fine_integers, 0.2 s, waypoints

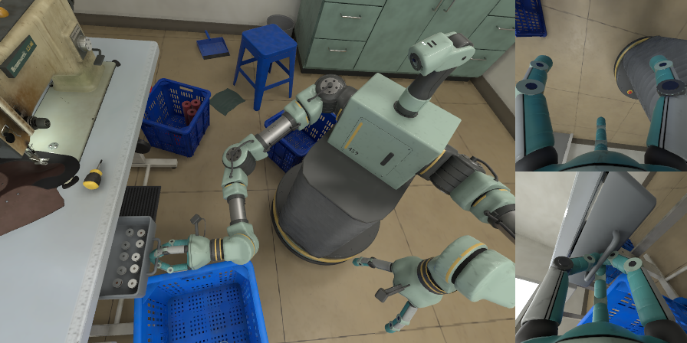R 739 -258 15, 75 -66 -4, -3 3 -100, 0, tips 0 -8 144, 5 1 144, -5 1 145. L 419 222 130, 0 0 -100, 0 -100 0, 142, tips 0 82 147, 71 -41 147, -71 -41 147. Camera 718 2 734, -44 -29 -85, -67 74 10
73909,-25808,1499,-7982,17528,-16850,0,0,-826,14421,481,112,14441,-512,146,14475,41934,22231,13019,-31414,-26,40,14210,0,8201,14657,7110,-4105,14653,-7108,-4105,14653

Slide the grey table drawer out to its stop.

73176,-25079,1455,-8013,17563,-16845,2164,0,1037,13247,-2016,-1173,12357,1980,-1151,12391,41962,22211,13066,-31414,-20,22,14210,0,8202,14656,7110,-4105,14653,-7108,-4105,14653
